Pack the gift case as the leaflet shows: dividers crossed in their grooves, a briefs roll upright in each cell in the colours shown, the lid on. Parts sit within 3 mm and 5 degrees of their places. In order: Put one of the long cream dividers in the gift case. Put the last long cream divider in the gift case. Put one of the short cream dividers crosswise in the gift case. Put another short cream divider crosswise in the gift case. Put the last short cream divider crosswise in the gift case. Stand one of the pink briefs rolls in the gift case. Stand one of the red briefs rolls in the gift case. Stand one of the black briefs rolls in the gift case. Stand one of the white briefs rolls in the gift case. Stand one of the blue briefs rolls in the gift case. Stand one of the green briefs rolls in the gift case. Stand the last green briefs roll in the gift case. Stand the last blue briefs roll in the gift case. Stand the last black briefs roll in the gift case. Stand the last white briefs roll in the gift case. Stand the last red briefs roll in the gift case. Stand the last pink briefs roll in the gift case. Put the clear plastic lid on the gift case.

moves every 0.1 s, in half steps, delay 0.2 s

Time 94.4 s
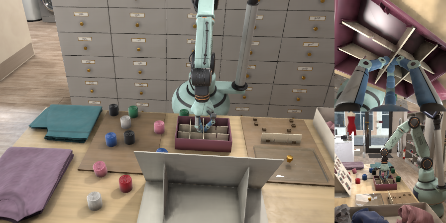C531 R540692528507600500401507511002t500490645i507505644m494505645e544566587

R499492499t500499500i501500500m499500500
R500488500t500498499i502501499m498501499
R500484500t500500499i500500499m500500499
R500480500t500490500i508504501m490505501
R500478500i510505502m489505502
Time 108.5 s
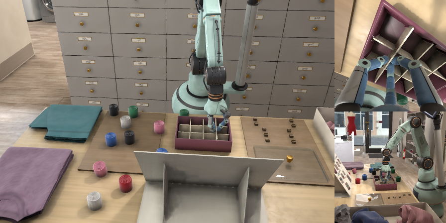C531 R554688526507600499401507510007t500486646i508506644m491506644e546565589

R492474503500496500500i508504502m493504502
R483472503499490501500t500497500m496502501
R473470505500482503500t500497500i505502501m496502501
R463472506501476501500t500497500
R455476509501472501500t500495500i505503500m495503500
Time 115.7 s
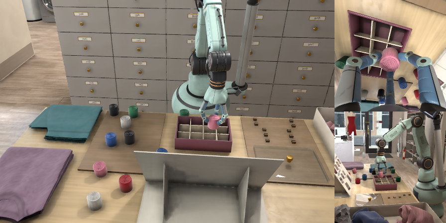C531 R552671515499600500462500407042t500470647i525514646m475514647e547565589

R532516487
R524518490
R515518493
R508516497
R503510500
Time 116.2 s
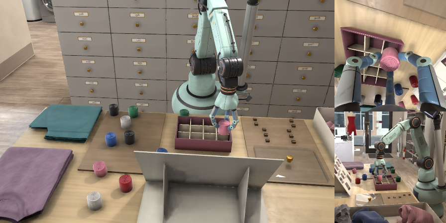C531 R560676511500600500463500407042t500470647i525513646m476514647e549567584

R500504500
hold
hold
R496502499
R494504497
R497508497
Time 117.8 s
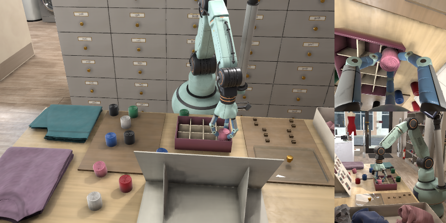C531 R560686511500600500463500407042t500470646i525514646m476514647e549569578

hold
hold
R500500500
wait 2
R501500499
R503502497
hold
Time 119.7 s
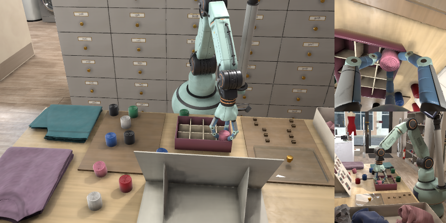C531 R560686511500600500463500407045t500468646i526514646m474514647e549570578

R500474500t500488500i510506500m489507499
R500470500t500492500
R500478500m494504500
hold
hold
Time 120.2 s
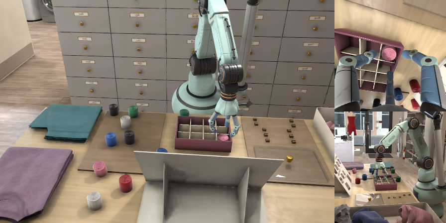C531 R560680511500600500463500407067t500458646i536520646m463521646e549568582

hold
R493494493
R484488487500498500500
R473486479500496500500
R463484469500496500500
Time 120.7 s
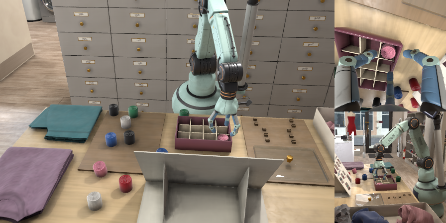C531 R559679509500600500463500407068t500458646i536520646m463521647e549568581

R451484458500494500500
R443486450500490500500
R436490443500488500500
R431492439499488501500
R427496437500488503500
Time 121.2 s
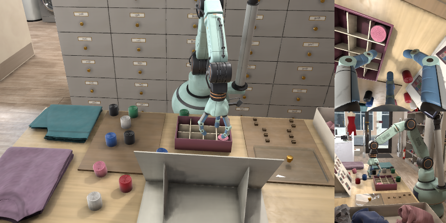C531 R545675497501600500470500405068t500458646i536521646m463521647e545572574

R424498437500486503500
R424500437500486500500
R427502440500488500500
R430508443499490501500
R440516450499490501500
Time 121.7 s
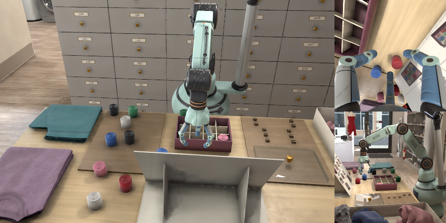C531 R524674480501600501482501402068t500458646i536521646m463521647e538582560

R457534464499492501500
R473550479
R489556492
R499554499
R503542500
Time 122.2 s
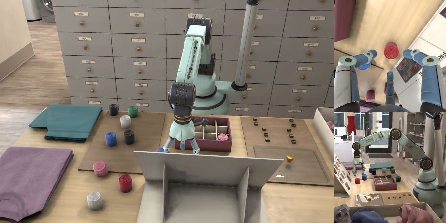C531 R514686472500600501488501401068t500458646i536521646m463521647e533592551

R503536500
R501528499
R501520499
R501512499
R500504500
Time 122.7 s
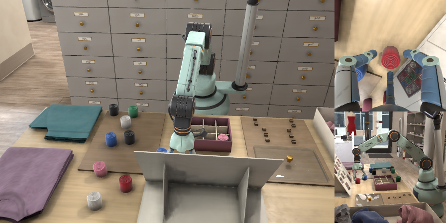C531 R514694472500600500488500401068t500458646i536521646m463521647e533595548

hold
hold
Rt500505500i496498500m505498499
Rm505498499
Rm505498500
Rt500504500i496498500m504498500
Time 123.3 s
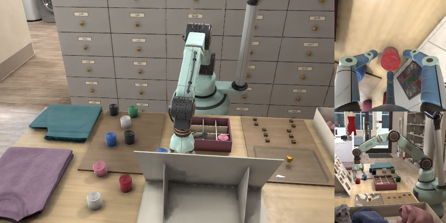C531 R514694472500600500488500401062t500462646i534519646m466520646e533595548

Rt500504500i496498500m503498500
Rt500504500i496498500m504497500
Rt500504500i496498500m504497500
Rt500504500i496498500
Rt500504500i496498500m504498500
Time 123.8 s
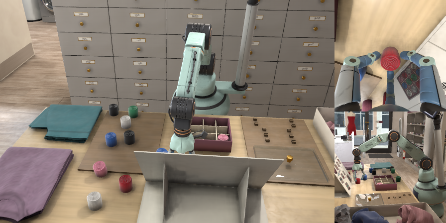C531 R514694472500600500488500401050t500467646i529517646m472516646e533595548

Rt500504500i496498500m504498500
Rt500499500i501500500m504498500
Rm501499500
Rt500504499i496497499m503498499
Rt500508498i491494497m507496497
Rt500511497i487493496m511494496
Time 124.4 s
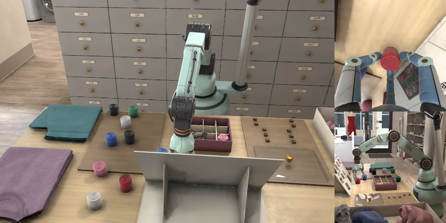C531 R514694472500600500488500401042t500471646i526515646m476514646e533595548

Rt500509497
Ri489493496m510494496
R500494500
R500484500
R500470500
R500458500
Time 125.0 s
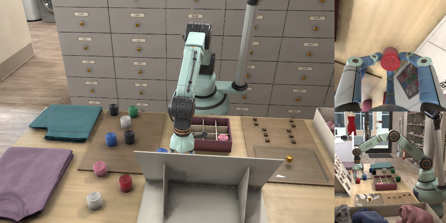C531 R514693472500600500488500401042t500471646i526515646m476514646e533594549

R501446501
R501434501
R512434514
R527444538
R545458557500498500500
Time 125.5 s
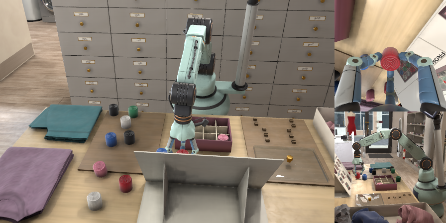C531 R515677473500600500488500401042t500471646i526515646m476514646e534588554

R553472569
R553482571
R553488571
R553494571
R550498569
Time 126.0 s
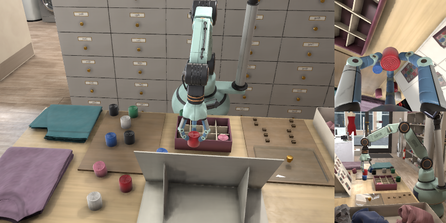C531 R529670491499600499489499401042t500471646i526515646m476514646e541574571

R546500562
R542504555
R539510549
R533516543
R525522532
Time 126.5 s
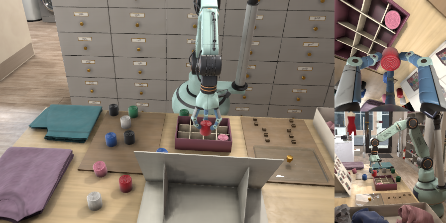C531 R542671507499600499489499401042t500471646i526515646m476514646e545567584

R519526521
R511526511
R504524504
R500522500
R499522499
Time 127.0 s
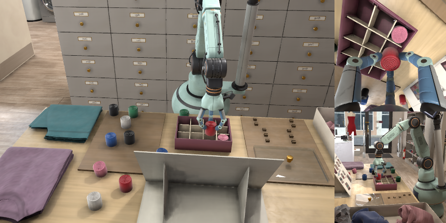C531 R546678513500600500488500401042t500471646i526515646m476514646e546566585

R499524499
R500526500
R501524499
R501520499
R500516500
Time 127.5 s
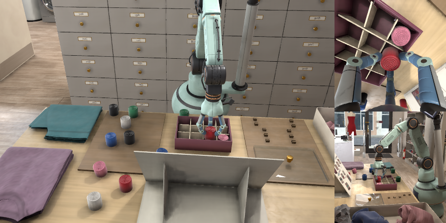C531 R546685512500600500488500401042t500471646i526515646m476514646e546568581

R499514501
R499510501
hold
hold
Rm510495497
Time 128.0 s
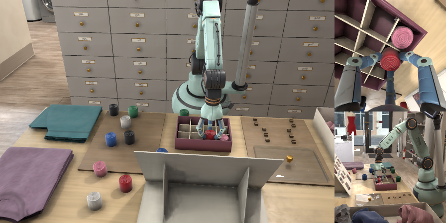C531 R546687513500600500488500401042t500471646i526515646m476514646e546569579

hold
Rt500504498i494497498m505498498
R500498500t500499500i499500500m500499500
R500496500t500498500i502501500m498501500
R500492500t500496500i504502500m497502500
R500488500t500499500i502501500m499501500
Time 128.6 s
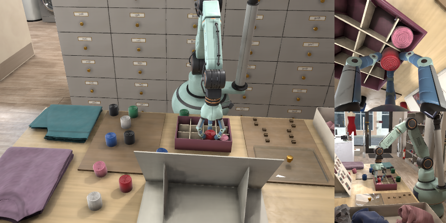C531 R546687513500600500488500401045t500469646i527516647m475514646e546569580

R499484499t500497500i503501500m496502500
R499478499t500491500i507504500m490505500
R500470500i507504500
R493470502t500493500i506503500m493504500
R484478502
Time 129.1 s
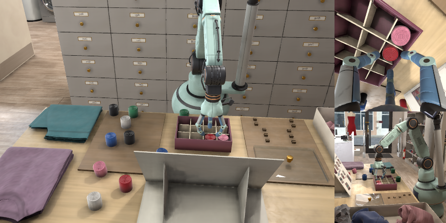C531 R545681512500600500489500401064t500460646i534520647m466519646e546567583

R472486503
R458488506
R441488507
R427488507
R418490507
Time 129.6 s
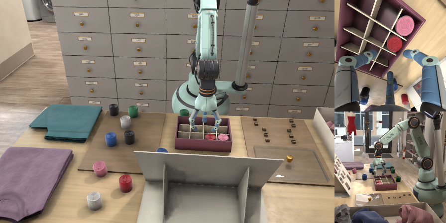C531 R536677514500600500489500401067t500458646i536521647m464520646e544566586

R410492507
R404494507
R401496507
R401498507
R404500510
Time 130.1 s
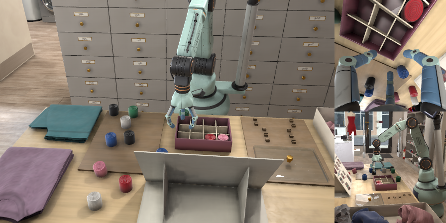C531 R508675516501600500489500401067t500458646i536521647m464520646e539567585

R403500511
R403498511
R403498511
R404500510
R405504508
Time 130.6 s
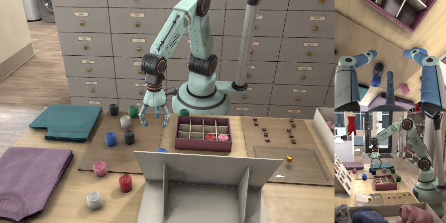C531 R481674519501600500489500401067t500458646i536521647m464520646e529571580

R411508506
R425518505
R442530505
R463540503
R486548500
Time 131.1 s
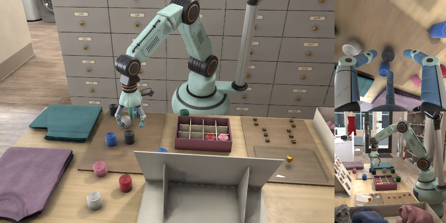C531 R461679520500600500489500401067t500458646i536521647m464520646e518577575

R500550500
R503544503500502500500
R501532501
R499524499
R501516499
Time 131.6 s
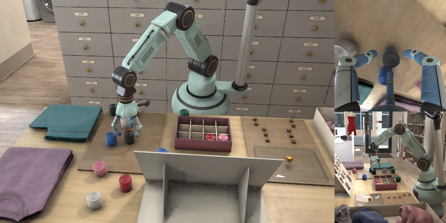C531 R460690521500600500488500401067t500458646i536521647m464520646e514581571

hold
R500500500
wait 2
Rt500505500i496498500m504498500
hold
Ri496498500m504498500
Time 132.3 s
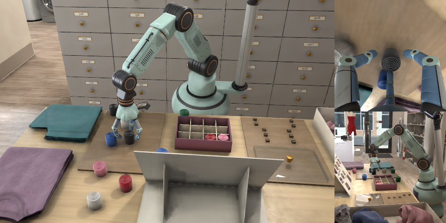C531 R460692520500600500488500401066t500459646i536521647m464520646e513582570

Rt500504500i496497500m504498500
Rt500504500i496497500m504498500
Rt500504500i496497500m504498500
Rt500504500i496498500m504498500
Rt500504500i496498500m504498500
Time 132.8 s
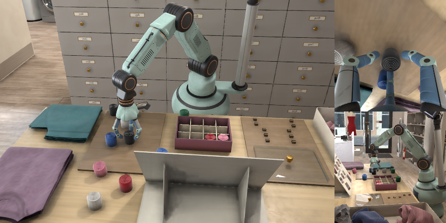C531 R460692520500600500488500401052t500466646i530517647m471517646e513582570

Rt500504500i496498500m504498500
Rt500504500i496498500m504498500
Rt500504500i499500500m499500500
Rt500499500m501500500
Rt500503499i494497498m506497498
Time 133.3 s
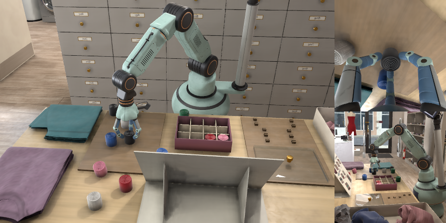C531 R460692520500600500488500401044t500471646i526515647m474515647e513582571

Rt500506498i490494496m511494496
Rt500509497i487493495m513493495
Rm512494496
Rm511494496
hold
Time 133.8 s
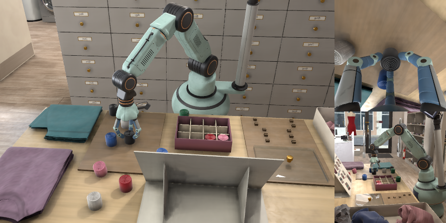C531 R460692520500600500488500401042t500472646i525514646m474514646e513582570

hold
R500488500
R500474500
R499458499
R500446500
R510434498
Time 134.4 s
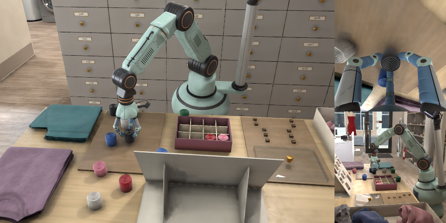C531 R460687520500600500488500401042t500472646i525514646m474514646e514580572

R525430497
R555444495
R581464495500498500500
R593480493
R597490492
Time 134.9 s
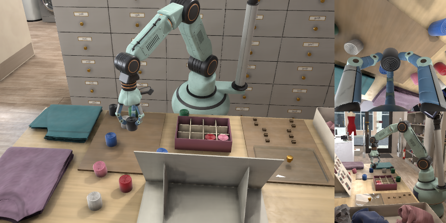C531 R469672520500600500488500401042t500472646i525514646m474514646e524573578

R597496492
R597498492
R599498490
R600500491
R596502493
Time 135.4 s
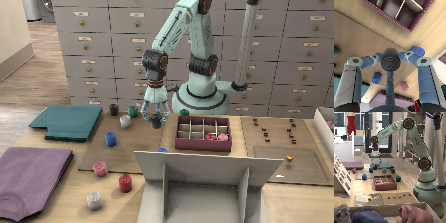C531 R498670517499600500488500401042t500472646i525514646m474514646e536567585

R592502492
R583502492
R576506493500498497500
R565512493
R555516495
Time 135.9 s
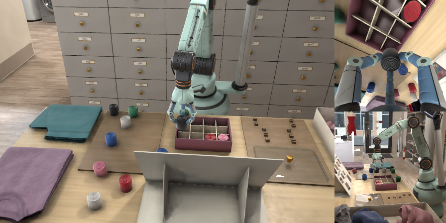C531 R521671515499600500489500401042t500472646i525514646m474514646e542565588

R538522498
R524526498500500500500
R511524500
R504522499
R500522500
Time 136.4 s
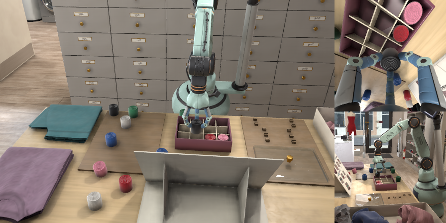C531 R532677514499600500489500401042t500472646i525514646m474514646e543566586

R500524500i489494496m512495496
R499526499
R500526497
R500522500
R500520500
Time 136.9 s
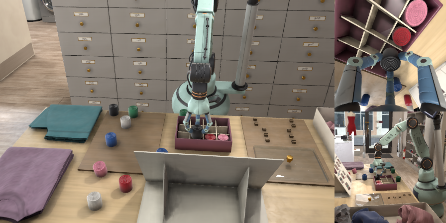C531 R532683514500600500489500401042t500472646i525514646m474515646e543568582

R500518500
R500514500
hold
hold
R500500500
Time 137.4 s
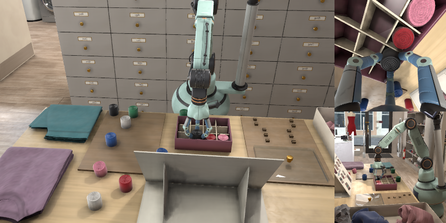C531 R532688514500600500489500401042t500472646i525514646m475515646e542569580

hold
Rt500506498i491496497m509496497
R499498499t500502499i497499499m503499499
R499496499t500499500i501501500m499501500
R500494500t500497500i503501500m497502500
R501492501t500499500i501500500m499500500
R500486500t500497500i502501500m498501500
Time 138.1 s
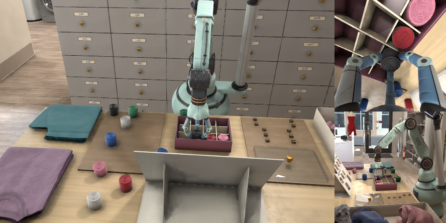C531 R532687514500600500489500401045t500471646i527515646m473516646e542569580

R499482501t500489500i508505500m492505500
R499474501
R499468501t500491500i507505500
R492474506m497502500
R480482509
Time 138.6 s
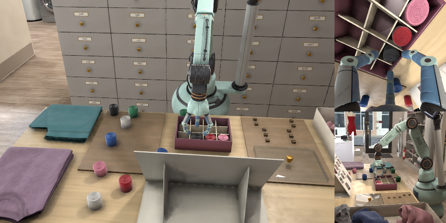C531 R532680514500600500489500401066t500459646i535520647m465520646e543567584

R466486515500498500500
R454486519500496500500
R438486526500494500500
R427490535500494500500
R417492539501492501500
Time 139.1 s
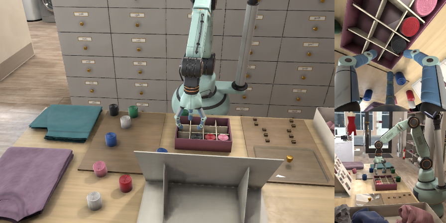C531 R519676520500600499492499400068t500458646i536521646m464521646e542565588

R413490538501492501500
R410492538501490501500
R410494538501490501500
R410498541501490501500
R412500542501490501500
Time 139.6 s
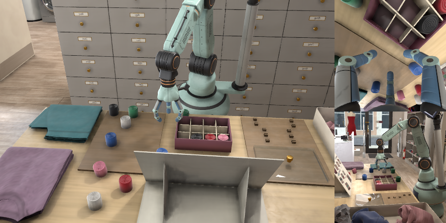C531 R495674531501600500501500400068t500458646i536521646m464521646e538565591

R412500542500490503500
R410500541500490503500
R411500539501490501500
R411502539501492501500
R414506539501494501500
